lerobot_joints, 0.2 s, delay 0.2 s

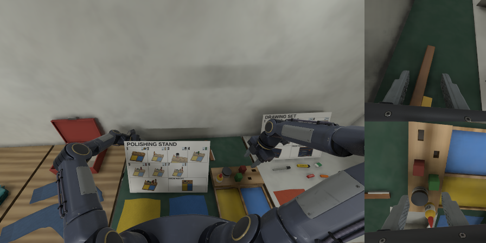R joints 45 18 23 109 -24 52 -108, 374 -359 202, -2 14 -99, -99 -16 0, 50. L joints 30 79 19 49 12 63 -117, 614 189 24, 6 -78 -62, -100 -8 0, 49. Torso joints 596. Base. Camera 55 -6 812, 70 -5 -71, -7 -100 0
{"right_j1.pos": 45.2, "right_j2.pos": 18.4, "right_j3.pos": 23.5, "right_j4.pos": 109.3, "right_j5.pos": -23.6, "right_j6.pos": 52.5, "right_j7.pos": -107.7, "right_grip.pos": 45, "left_j1.pos": 29.6, "left_j2.pos": 79.2, "left_j3.pos": 19.5, "left_j4.pos": 49.2, "left_j5.pos": 12.5, "left_j6.pos": 62.8, "left_j7.pos": -116.8, "left_grip.pos": 44, "t1.pos": 596.0, "forward.pos": 0.0, "left.pos": 0.0, "turn_left.pos": 0.0}

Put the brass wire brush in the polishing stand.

{"right_j1.pos": 45.2, "right_j2.pos": 18.4, "right_j3.pos": 23.5, "right_j4.pos": 109.3, "right_j5.pos": -23.6, "right_j6.pos": 52.5, "right_j7.pos": -107.7, "right_grip.pos": 45, "left_j1.pos": 29.8, "left_j2.pos": 79.7, "left_j3.pos": 19.5, "left_j4.pos": 49.0, "left_j5.pos": 12.4, "left_j6.pos": 62.7, "left_j7.pos": -117.1, "left_grip.pos": 44, "t1.pos": 596.0, "forward.pos": 0.0, "left.pos": 0.1, "turn_left.pos": 0.0}
